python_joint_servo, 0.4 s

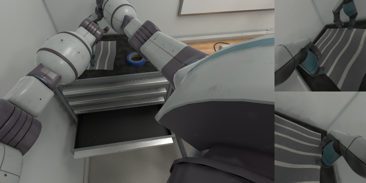R joints 75 38 -20 33 62 -70 -49, 880 -616 998, -1 0 -100, 92 40 -1, 43, tips 21 26 153, 30 89 154, 6 89 154. L joints 82 -21 -79 53 27 -84 82, 722 -422 998, 2 -5 -100, -99 -13 -2, 42, tips 22 -26 153, 30 -89 154, 6 -89 154. Torso joints 543. Camera 107 -61 1518, 38 -52 -77, -80 -60 0
right.servo_j([1.313, 0.666, -0.356, 0.570, 1.086, -1.223, -0.858])
right.gripper.move(0.043)
right.move_thumb(0.021, 0.026, 0.153)
right.move_index(0.030, 0.089, 0.154)
right.move_middle(0.006, 0.089, 0.154)
left.servo_j([1.436, -0.371, -1.384, 0.932, 0.471, -1.458, 1.431])
left.gripper.move(0.042)
left.move_thumb(0.022, -0.026, 0.153)
left.move_index(0.030, -0.089, 0.154)
left.move_middle(0.006, -0.089, 0.154)
torso.move(0.543)

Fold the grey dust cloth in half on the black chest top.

right.servo_j([1.314, 0.645, -0.355, 0.508, 1.089, -1.185, -0.902])
right.gripper.move(0.042)
right.move_thumb(0.022, 0.026, 0.153)
left.servo_j([1.448, -0.370, -1.458, 0.903, 0.532, -1.405, 1.466])
